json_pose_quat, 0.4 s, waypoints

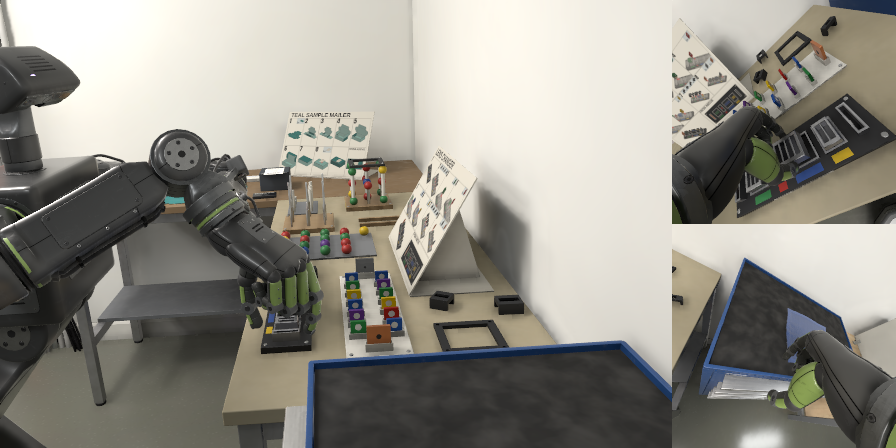R 492 -400 241, 1 1 -100, 93 -36 0, 36, tips 15 12 124, 15 81 125, 7 44 74, -10 40 66, -21 39 60. L 461 95 52, 0 1 -100, -100 1 0, 25, tips 15 -18 124, 16 -71 125, 6 -45 63, -10 -42 56, -22 -42 51. Base. Camera 557 -1056 558, 1 96 -29, 100 -3 -6
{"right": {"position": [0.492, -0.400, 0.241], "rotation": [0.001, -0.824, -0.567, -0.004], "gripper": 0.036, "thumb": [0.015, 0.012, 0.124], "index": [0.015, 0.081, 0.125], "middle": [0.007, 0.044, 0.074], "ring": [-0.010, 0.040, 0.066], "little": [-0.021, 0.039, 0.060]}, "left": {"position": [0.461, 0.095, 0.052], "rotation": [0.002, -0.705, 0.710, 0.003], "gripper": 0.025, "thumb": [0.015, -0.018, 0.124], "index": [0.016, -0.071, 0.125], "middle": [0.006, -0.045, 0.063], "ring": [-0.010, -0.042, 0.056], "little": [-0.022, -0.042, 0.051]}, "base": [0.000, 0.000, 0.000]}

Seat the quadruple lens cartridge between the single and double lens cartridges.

{"right": {"ring": [-0.010, 0.041, 0.066]}, "left": {"position": [0.461, 0.090, 0.045], "rotation": [0.001, -0.704, 0.711, 0.003], "gripper": 0.009, "thumb": [0.018, -0.040, 0.119], "index": [0.018, -0.049, 0.119], "middle": [0.006, -0.045, 0.062], "ring": [-0.011, -0.042, 0.056], "little": [-0.021, -0.041, 0.052]}, "base": [0.000, 0.000, -0.001]}
